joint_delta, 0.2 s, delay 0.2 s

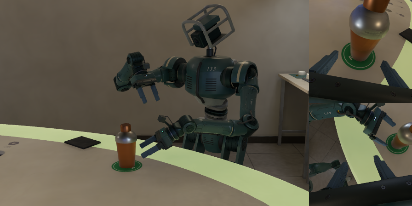R joints 81 29 -55 94 -88 89 -14, 495 -42 1155, 12 53 -84, 98 -22 0, 64. L joints 52 22 -47 73 -113 43 -21, 669 50 986, 59 -64 -49, -74 -67 0, 104. Torso joints 434. Base. Camera 1757 948 1516, -77 -59 -23, -61 80 -2

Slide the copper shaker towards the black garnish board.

L475591525631511540551500
